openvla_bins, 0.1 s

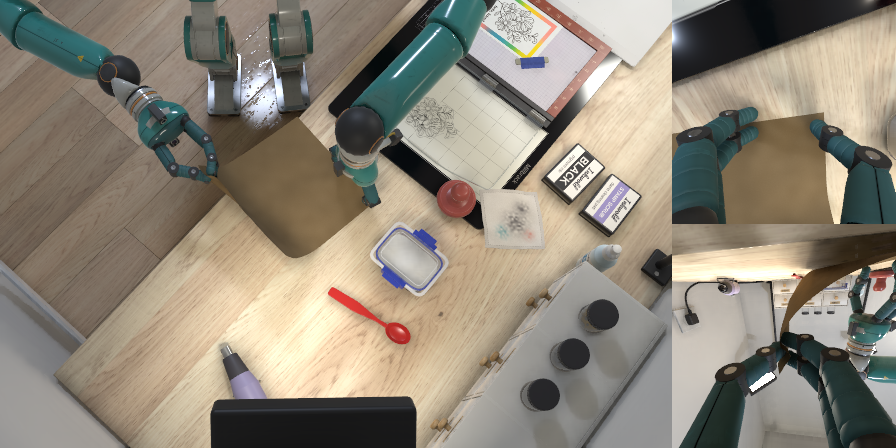R -215 -86 1216, 67 71 -20, 74 -64 22, 0, tips 0 -6 147, 12 4 148, -12 5 148. L 36 -76 1305, 1 26 97, 49 84 -23, 55, tips 0 37 145, 12 -35 147, -12 -36 146. Camera 1995, 4 -28 -96

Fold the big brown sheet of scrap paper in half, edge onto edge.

131 125 127 119 117 129 0 128 128 128 128 128 128 128 128 128 128 128 128 128 128 128 119 128 128 128 128 128 128 128 128 128
